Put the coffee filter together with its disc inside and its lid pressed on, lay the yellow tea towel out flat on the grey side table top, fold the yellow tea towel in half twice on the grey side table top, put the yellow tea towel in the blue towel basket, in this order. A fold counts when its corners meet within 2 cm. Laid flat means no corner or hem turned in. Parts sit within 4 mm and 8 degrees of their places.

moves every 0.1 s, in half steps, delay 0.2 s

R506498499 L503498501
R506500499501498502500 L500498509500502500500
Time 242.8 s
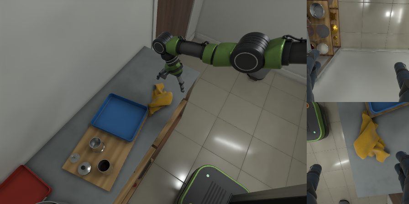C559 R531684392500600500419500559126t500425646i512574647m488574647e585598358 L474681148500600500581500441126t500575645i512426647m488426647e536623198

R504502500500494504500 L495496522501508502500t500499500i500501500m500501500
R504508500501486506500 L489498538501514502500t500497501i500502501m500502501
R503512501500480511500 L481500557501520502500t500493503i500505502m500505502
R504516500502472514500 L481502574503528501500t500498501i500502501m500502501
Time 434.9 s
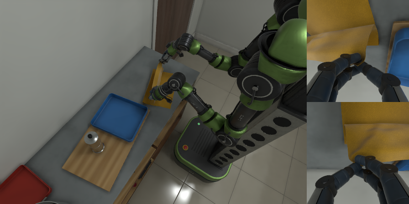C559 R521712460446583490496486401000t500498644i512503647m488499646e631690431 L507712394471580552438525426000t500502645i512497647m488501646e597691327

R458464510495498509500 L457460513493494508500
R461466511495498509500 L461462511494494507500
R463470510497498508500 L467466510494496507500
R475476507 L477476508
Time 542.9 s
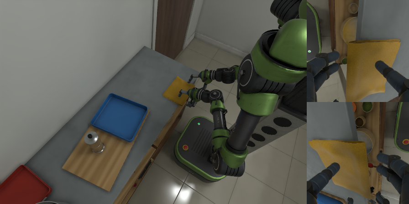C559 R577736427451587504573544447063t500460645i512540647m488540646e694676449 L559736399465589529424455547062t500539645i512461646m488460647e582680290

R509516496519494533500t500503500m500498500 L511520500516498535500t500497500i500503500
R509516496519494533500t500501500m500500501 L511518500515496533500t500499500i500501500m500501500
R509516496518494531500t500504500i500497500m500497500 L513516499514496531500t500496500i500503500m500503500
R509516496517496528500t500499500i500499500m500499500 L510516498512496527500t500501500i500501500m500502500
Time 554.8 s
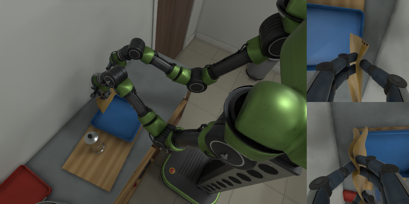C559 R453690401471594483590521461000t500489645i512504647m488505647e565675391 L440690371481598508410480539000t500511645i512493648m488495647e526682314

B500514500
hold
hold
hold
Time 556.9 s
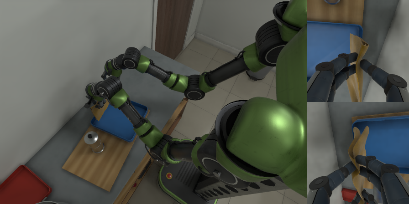C559 R449694392470594483589522461000t500489645i512504647m488505647e560677380 L437695362480598508411479539000t500511645i512493648m488495647e522683302

R504538494502500504500 L505538491502500504500
R505538498502500504500 L506538493502500504500
R512536497502500505500 L511534491502500505500
R519532494503502507500 L517528488503500507500
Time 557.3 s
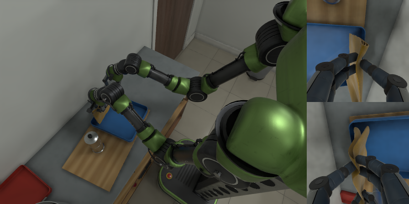C559 R449701390468593484589524461000t500489645i512504647m488505647e564679378 L437701360478597509411476539000t500512645i512493648m488495647e526685299

R528526490503502507500 L525522487503500507500
R534520487504500509500 L530520484504500509500
R535518486504500509500 L534520483504500509500
R536520488505500511500 L534522483505500511500
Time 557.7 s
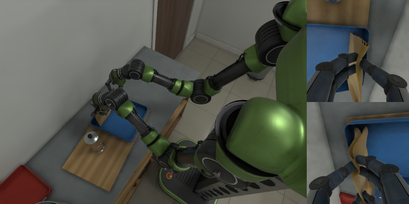C559 R452706389465592485588527461000t500489645i512504647m488505647e569682377 L440706359475596510412473539000t500512645i512493648m488495647e531688295

R532522488505500511500 L532522483503500512500
R532524488505500511500 L530524484503500512500
R529526487505500511500 L528524485505500511500
R529528487504500509500 L529526487504500509500
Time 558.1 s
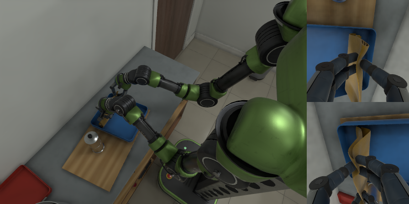C559 R457710386459590488586534462000t500489645i512504647m488505647e578685375 L445710356469594513414466538000t500512645i512493648m488495647e538690289

R529528487504500509500 L531528486504500509500
R527524488504500509500 L529528487504500509500
R520516491 L522520490
R511508495
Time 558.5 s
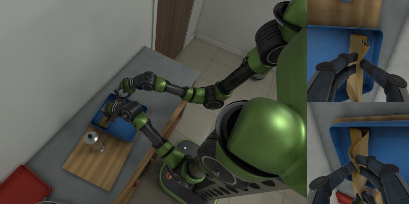C559 R462715384454588490584540463000t500489645i512504647m488505647e586688373 L450715354464592515416461537000t500512645i512493648m488495647e545691283

hold
hold
hold
hold
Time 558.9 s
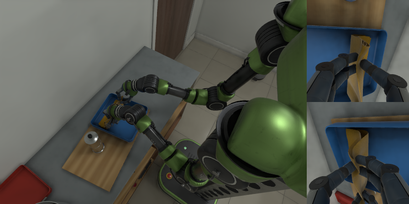C559 R463717383452587491583542464000t500489645i512504647m488505647e589689373 L452717353462591516417459537000t500512645i512493648m488495647e549691280

R512508497502502504500 L511508495502500504500
R521518493502502505500 L520518491502500505500
R529524491503500507500 L528526490503500507500
R531524491 L530528489503500507500
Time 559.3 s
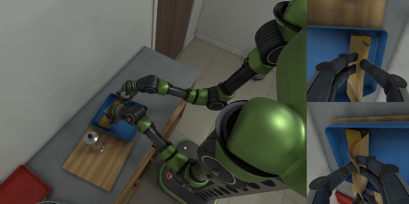C559 R464717383452587491583542464000t500489645i512504647m488505647e590689373 L452718353461591516417458537000t500512645i512493648m488495647e549691279

R529526491502500505500 L530528489
R528528490502500505500 L530528489502498505500
R527528488502500505500 L527528488502498505500
R529530487502500505500 L529528487502500505500
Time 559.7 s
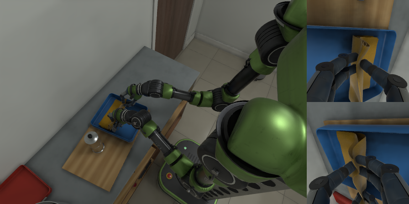C559 R469722381449585493581546465000t500489645i512504647m488505647e597690372 L457723351458589518419454536000t500512645i512493648m488495647e554691274

R529528487 L531528486
R529530487502500504500 L534528487502500504500
R529526487 L532528488502500504500
R527524488499500503500 L528524490
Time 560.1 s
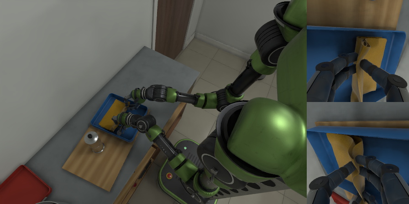C559 R473727379446584494580549465000t500489645i512504647m488505647e603691371 L462728349455588519420452535000t500512645i512493648m488495647e558691269

R522514490 L520518491
R515508495 L513510494
R510502498 L507504497
hold
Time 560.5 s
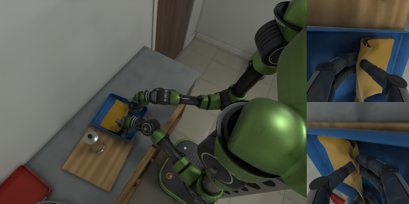C559 R477731377445583494580550465000t500489645i512504647m488505647e608691371 L466732348454587519421450535000t500512645i512493648m488495647e561690265

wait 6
R503498501
R503496501t500528484i500480488m500478488 L500496500t500471484
Rt500521489i500486492m500485492 Lt500478489i500517490m500516491
R504494500t500509496i500498497m500497497 L502494499t500490496i500506496m500504497
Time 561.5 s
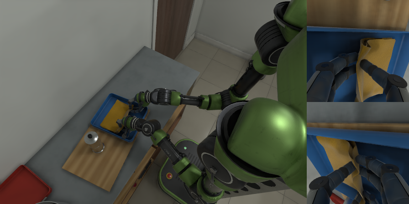C559 R478731377445583493580550465000t500489645i512504647m488505647e609691371 L466732348454587519420451535000t500512645i512493648m488495647e561690265

R506494499t500495500i500511500m500510500 L505492496499500498500t500505500i500492499m500489499
R507490497498500496500t500498500i500507500m500506499 L506490495498500496500t500501500i500496499m500494499
R507488497498502495500t500489500i500514500m500513499 L507488497498500495500t500511500i500487499m500486499
R506484499498500490500t500495500i500506500m500506500 L505484498497500493500t500504500i500495500m500494500
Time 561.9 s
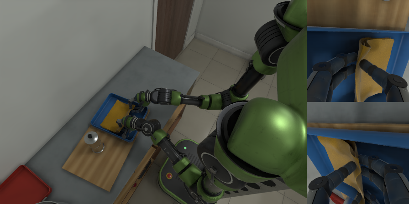C559 R479730377445583493580549465005t500488645i512510646m488510647e609691371 L466731347455587519420451535005t500512645i512490647m488491646e561690265

R504480500496500491500t500489500i500511500m500511500 L504478498496500491500t500511500i500489500m500489500
R503474501495500489500t500496500i500504500m500504500 L501472497495500489500t500504500i500496500m500496500
R500464500495500489500t500489500i500511500m500511500 L500464500495500489500t500511500i500489500m500489500
R497458499495500489500t500491500i500510500m500510500 L500458500495500489500t500510500i500490500m500490500
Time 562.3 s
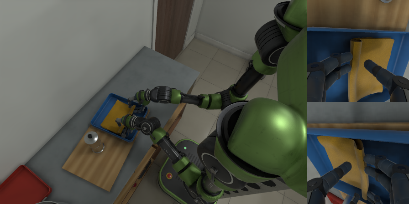C559 R479728377450586492582545464025t500478645i512520646m488520646e609691371 L467729347459590517418456536024t500521645i512480647m488480646e561690265

R500462500499500492500t500492500i500508500 L500462500t500508500
R503470501501502493500t500497500i500503500m500503500 L499468498499500494500t500503500i500497500m500497500
R506462504506504493500t500491500i500509500m500509500 L501460497502502495500t500508500i500491500m500491500
R507448506508504490500t500496500i500504500m500504500 L504446498501502493500t500504500i500495500m500496500
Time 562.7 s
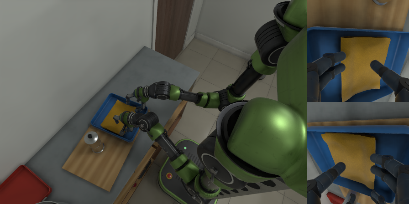C559 R479722377455589490584539463044t500469645i512530647m488530646e605691371 L467722347464592515416461537044t500531645i512470647m488470646e559691268

R508436507510506489500t500489500i500512500m500512500 L503432497503502492500t500511500i500488500m500488500
R508434507510506489500t500489500i500511500m500511500 L501430497503502492500t500511500i500489500m500489500
R504448505508504490500 L499444498501502493500
R503464503t500495500 L500464500500502496500
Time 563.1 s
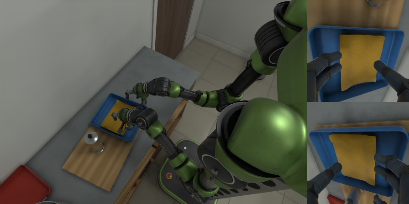C559 R480713378459591496585536462061t500461645i512538647m488538646e602691371 L467713346468593517415464537060t500539646i512462647m488462647e558691270

hold
L502492499
hold
hold
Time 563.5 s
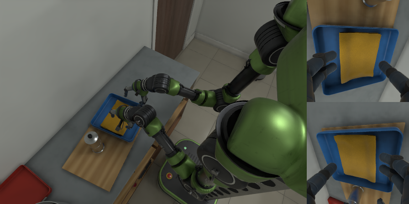C559 R481708379463593499586534462075t500454645i512545647m488545646e598691371 L467708346471594517414466538074t500546645i512455647m488455646e556691273

hold
R506496499 L503498497
R511494500t500496500i500504500m500504500 L506494493t500504500i500496500m500496500
R525486497502502499500t500493500i500507500m500507500 L518486487t500507500i500492500m500492500
R539478494t500497500i500504500m500504500 L529478482498498501500t500503500i500496500m500496500
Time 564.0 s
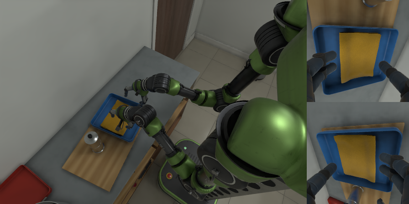C559 R481707379463593499586534462075t500453645i512545647m488545646e598691371 L467707346471594517414466538074t500546645i512455647m488455646e555691273

R553468492t500491500i500510500m500510500 L538472477496498502500t500509500i500490500m500490500
R563466489502500499500t500496500i500504500m500504500 L541470475t500504500i500496500m500496500
R565464488504500498500t500489500i500511500m500511500 L544468471496498502500t500512500i500489500m500489500
R563466489t500496500i500504500m500504500 L546470471496498502500t500504500i500496500m500496500
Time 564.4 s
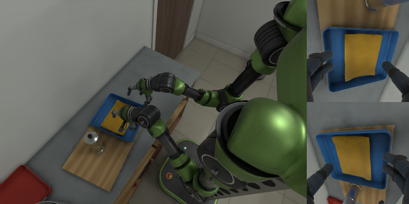C559 R488704378463593500586534462091t500446646i512554647m488554647e602691371 L472704343470594516414466538091t500554646i512446647m488446647e558691270

R559468491t500489500i500511500m500511500 L544470471t500511500i500489500m500489500
R556474493502502499500t500486500i500514500m500514500 L539472474496500502500t500514500i500486500m500486500
R541480495i500513500m500513500 L529478481m500487500
R526488495t500492500 L521486488
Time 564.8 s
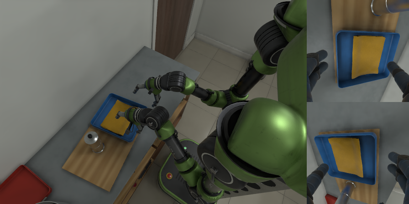C559 R498698377464593501586534462111t500436646i512564647m488563647e610691371 L479699338469594514414466538111t500564646i512436647m488436647e561690265

R514494496m500502500 Lt500502500i500498500
Rt500499500
hold
hold
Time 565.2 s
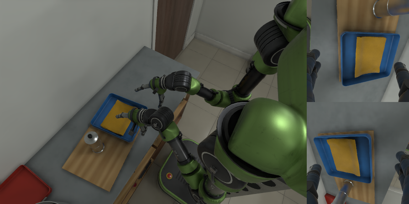C559 R503696376464593502586534462126t500425646i512574647m488574647e613691371 L482696336468594513414466538126t500575646i512426647m488426647e563689262

hold
hold
hold
hold
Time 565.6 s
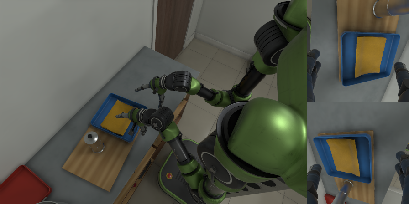C559 R503696376464593502586534462126t500425646i512574647m488574647e614691371 L482696336469594513414466538126t500575646i512426647m488426647e563689262

hold
hold
hold
hold
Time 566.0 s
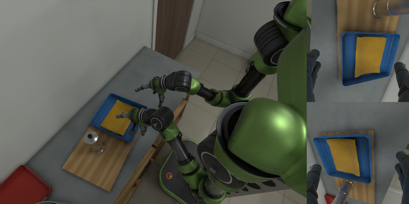C559 R503696376464593502586534462126t500425646i512574647m488574647e614691371 L482696336469594513414466538126t500575646i512426647m488426647e563689263

done
